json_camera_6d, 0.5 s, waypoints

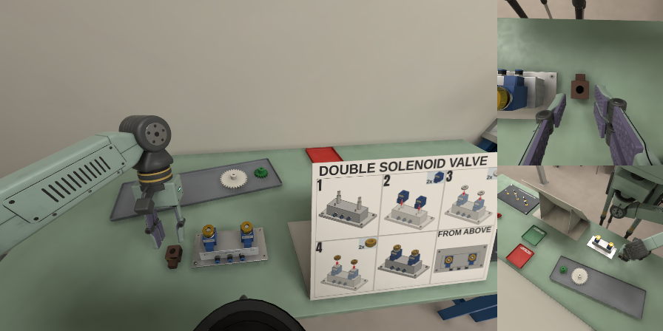R -190 168 429, 4 94 34, -99 7 -9, 40. Base. Camera 475, 0 -77 -64
{"arm": {"position": [-0.190, 0.168, 0.429], "rotation": [0.106, 0.334, -0.937, -0.994, 0.071, -0.088], "gripper": 0.040}, "base": [0.000, 0.000, 0.000]}

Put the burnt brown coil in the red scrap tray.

{"arm": {"position": [-0.187, 0.209, 0.444], "rotation": [0.100, 0.335, -0.937, -0.995, 0.058, -0.086], "gripper": 0.045}, "base": [0.000, 0.000, 0.000]}
